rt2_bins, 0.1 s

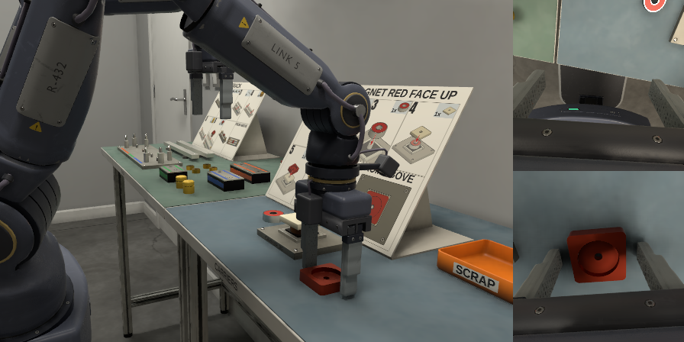R 431 -376 17, 0 0 -100, -11 -99 0, 80. L 446 -5 214, 0 0 -100, 0 -100 0, 110. Camera 36 -797 275, 54 82 -20, 84 -55 1

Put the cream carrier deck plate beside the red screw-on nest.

0 128 128 134 128 128 128 70 128 128 128 128 128 128 0
